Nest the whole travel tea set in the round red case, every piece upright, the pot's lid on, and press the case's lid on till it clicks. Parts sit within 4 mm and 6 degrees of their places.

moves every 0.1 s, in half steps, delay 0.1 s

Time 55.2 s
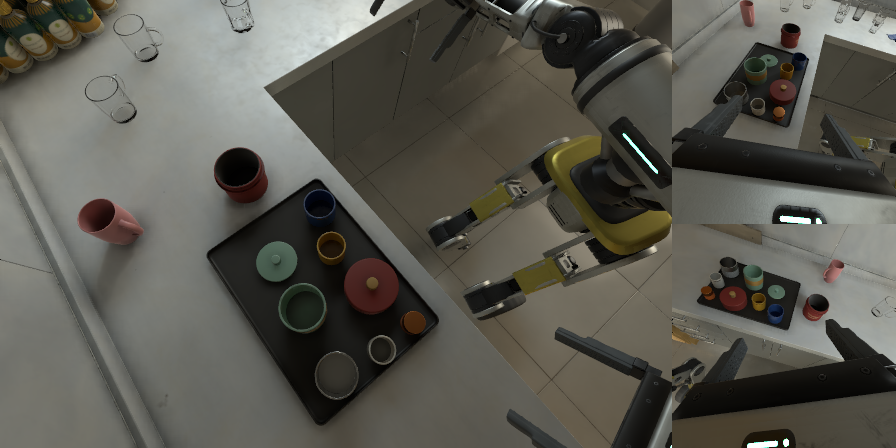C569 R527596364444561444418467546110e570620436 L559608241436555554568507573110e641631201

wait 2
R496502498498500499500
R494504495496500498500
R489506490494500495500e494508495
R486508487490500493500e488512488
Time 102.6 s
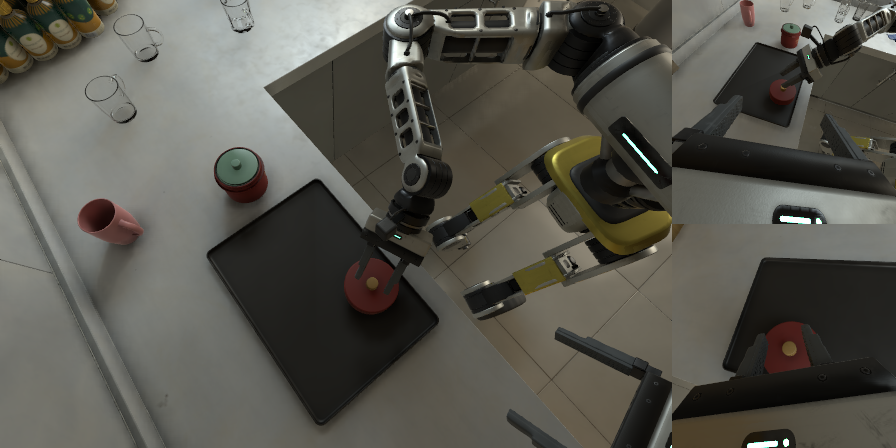C569 R516652276465568436413500548048e533612383 L559608241436555554568507573110e641631201

R502548505
R503542504
R502528501
R500514500
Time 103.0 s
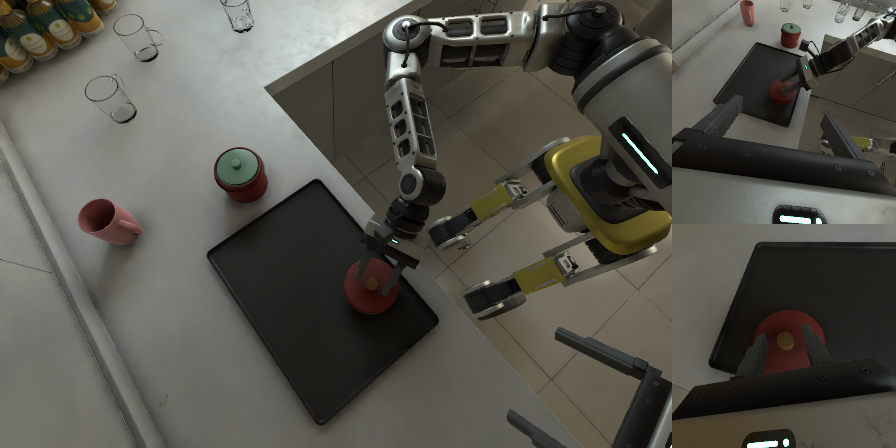C569 R517662277465569436413500549048e534617384 L559608241436555554568507573110e641631201

hold
hold
R500498500500500500465
hold
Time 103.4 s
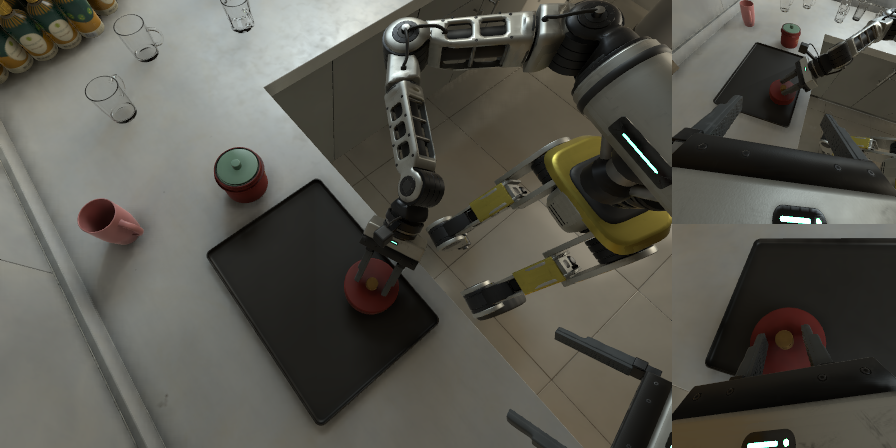C569 R517663277465569436413500549048e534618384 L559608241436555554568507573110e641631201

R500500500
hold
R500498500
R500482500e497484501
R500460500e496472500
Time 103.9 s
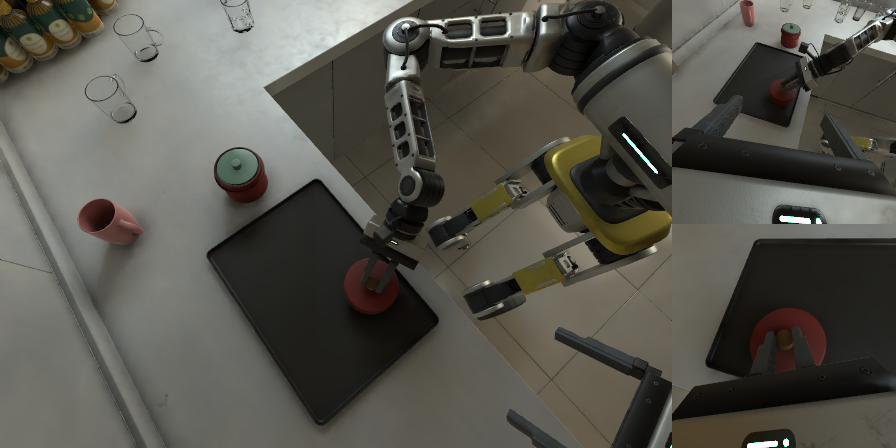C569 R517663277465569436413500549023e534618384 L559608241436555554568507573110e641631201

R496436503500502500500e496464505
R492420507499504502500e497458507
R483412516497508501500e499458515
R468416529497512501500e502460523
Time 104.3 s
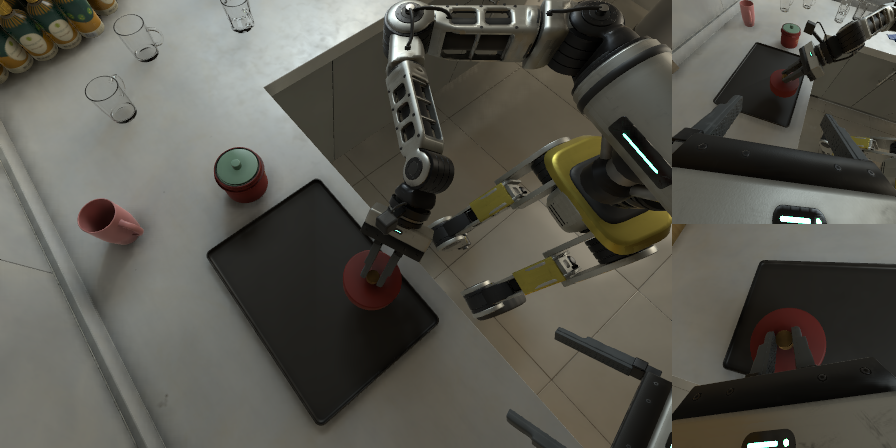C569 R516648278463568437414500550023e533611384 L559608241436555554568507573110e641631201

R451432545496512503500e506470538
R439452557496514503500e511480545
R431474564496516503500e514490549
R427488567496518503500e515500547
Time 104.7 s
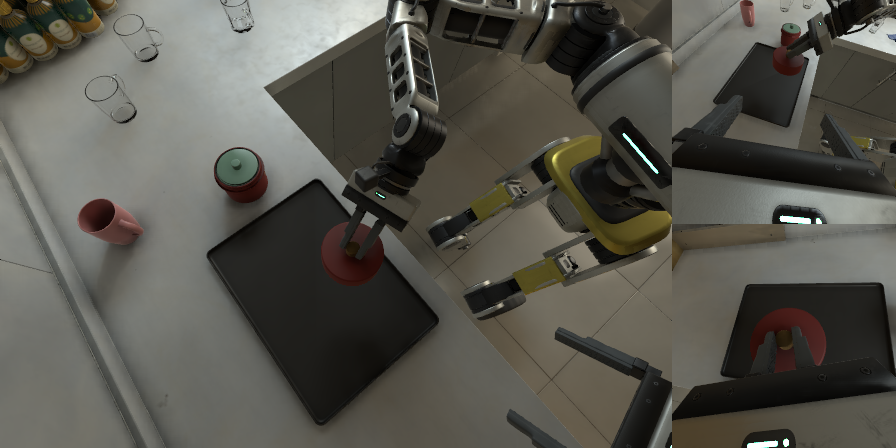C569 R504634289455566439419500559023e535604392 L559607241436555554568507573110e641631201

R425498568496518505500e516506545
R425498568496518505500e517504542
R426500571496518505500e515504538
R426502571496518505500
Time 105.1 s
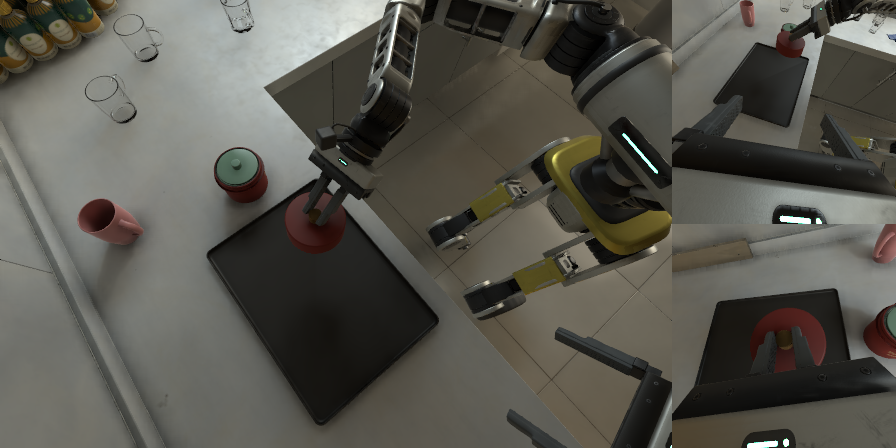C569 R488633304446562444428500570023e538604402 L559608241436555554568507573110e641631201

R426502571496518505500
R427502569498516504500
R427502567498516504500
R428500565496516505500
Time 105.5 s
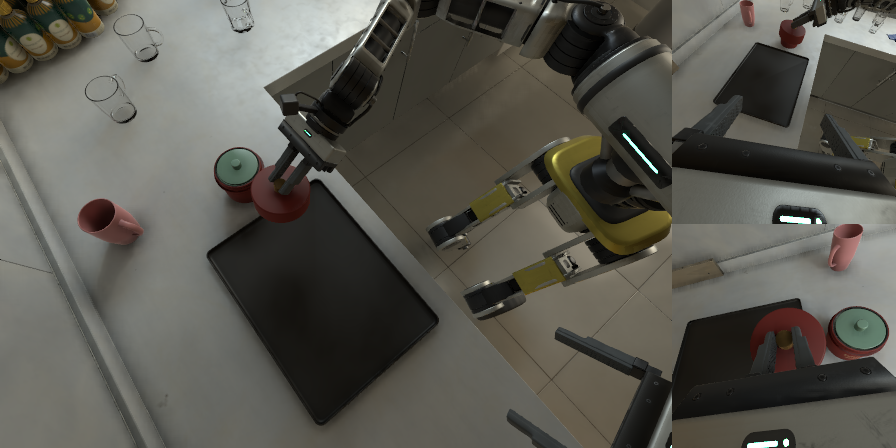C569 R471634319437560450438500578023e541606409 L559607241436555554568507573110e641631201

R433500561497514505500
R443500554498514504500e501498503
R458500542499510502500e501494503
R472498526499506502500
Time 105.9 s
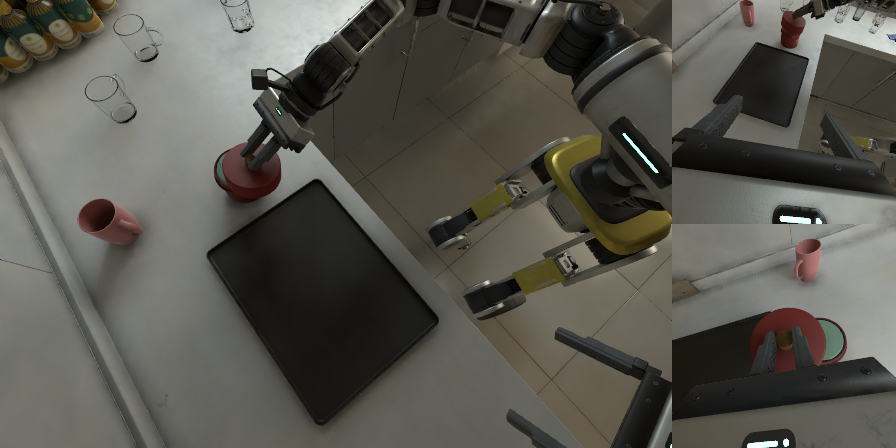C569 R457634332431557456446500584023e543607411 L559608241436555554568507573110e641631201

R485500513
hold
hold
hold
hold
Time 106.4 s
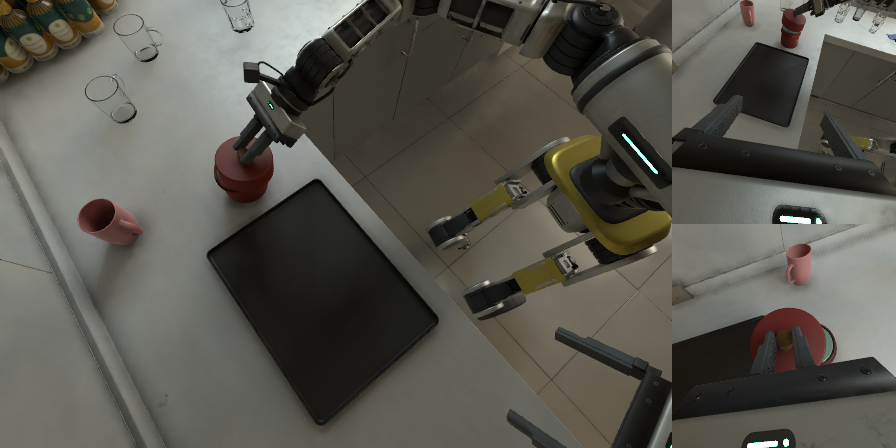C569 R454634334430556457448500585023e543606411 L559608241436555554568507573110e641631201

hold
R503500499
hold
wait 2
R486504515
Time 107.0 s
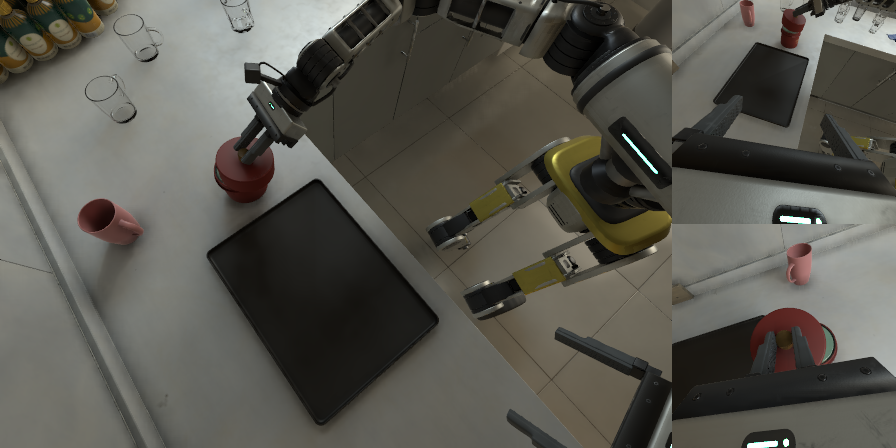C569 R455634334430556457448500585023e543606411 L559608241436555554568507573110e641631201

R471508528
R466512533
R470514530
R482520518
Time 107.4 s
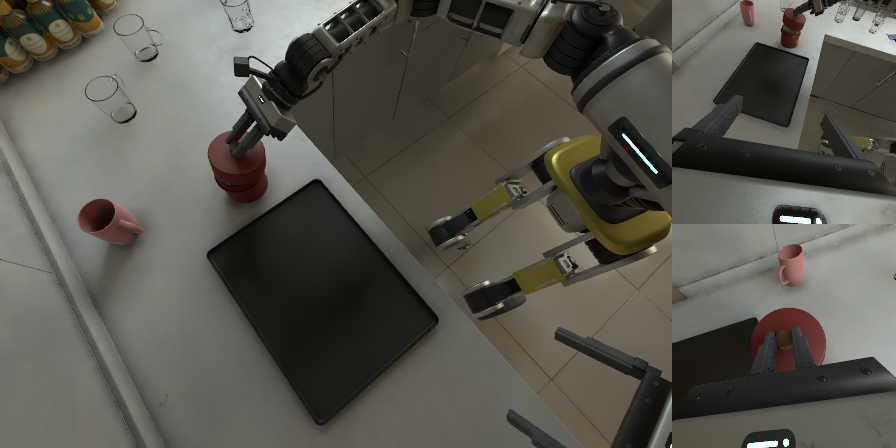C569 R449636340430556457448500585023e543607411 L559608241436555554568507573110e641631201

R495524506
R499520502
R499514502
R498514499
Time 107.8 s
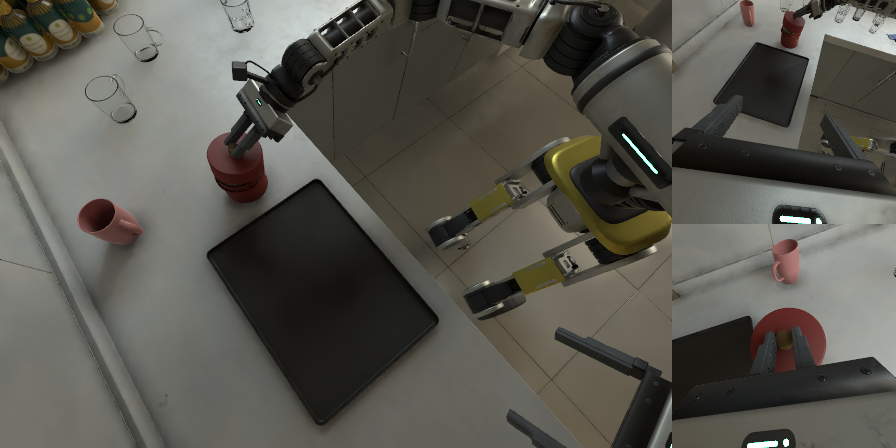C569 R447641342430556457448500585023e543609410 L559608241436555554568507573110e641631201

R497516496
R495516496
R495514496
R493512497504500491500
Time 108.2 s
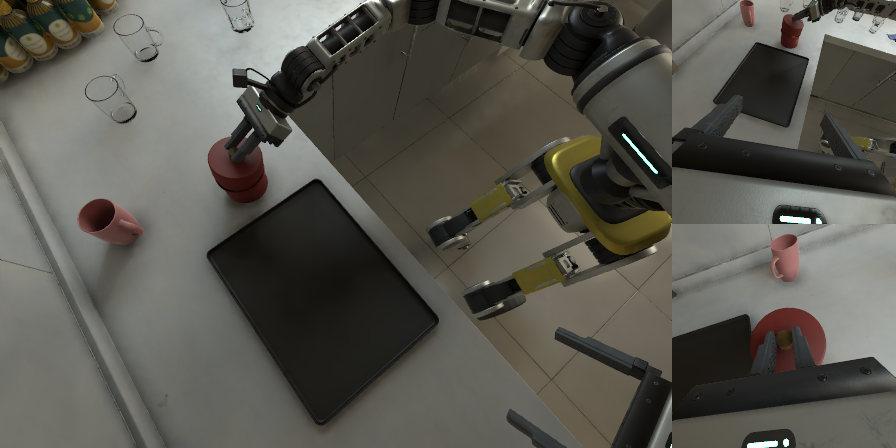C569 R447644341430556457448500585023e542610410 L559608241436555554568507573110e641631201

R491510496510500485500
R494508495511500483500
R495508497510500485500
R498504499506500492500
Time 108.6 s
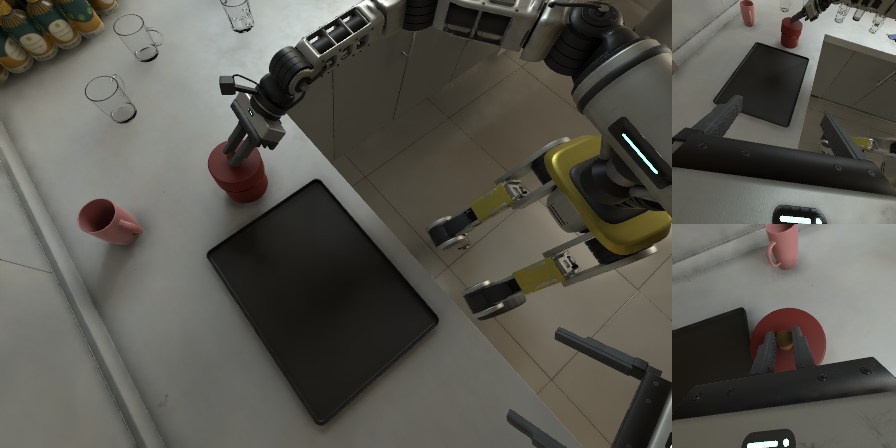C569 R445646340436566461448500585023e539609404 L559608241436555554568507573110e641631201

hold
hold
hold
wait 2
R497502501
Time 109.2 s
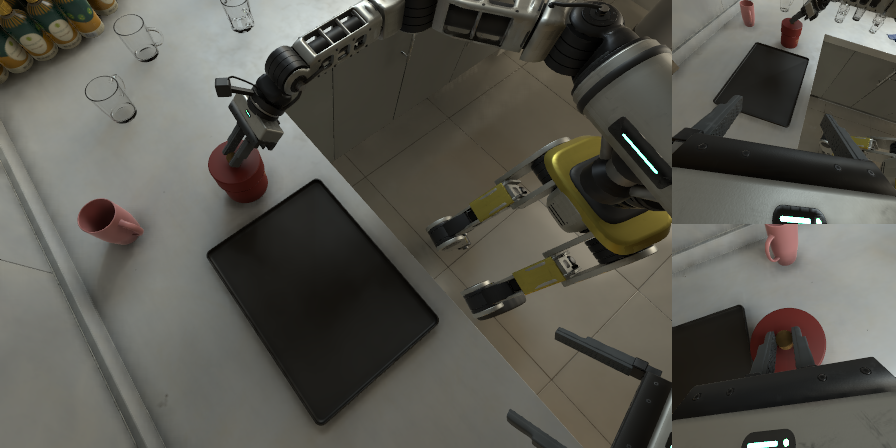C569 R445647340438568462448500585023e538609402 L559608241436555554568507573110e641631201

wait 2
R499502502
R499506502
R499512502
R499516502
